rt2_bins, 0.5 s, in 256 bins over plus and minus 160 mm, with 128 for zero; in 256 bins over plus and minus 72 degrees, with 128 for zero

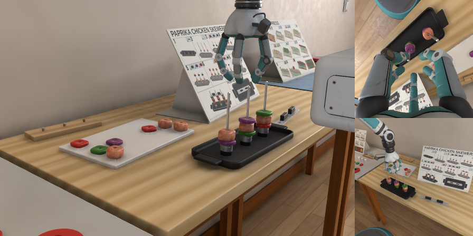R 450 -146 178, 1 0 -100, 100 -7 1, 46, tips 0 -31 147, 30 -10 147, 18 25 146, -19 25 147, -29 -10 146. Base. Camera 17 628 334, 61 -74 -29, -77 -63 0

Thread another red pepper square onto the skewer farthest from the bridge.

0 193 187 106 128 128 128 180 128 128 128 128 128 128 128 128 128 128 128 128 128 128 128 128 128 128
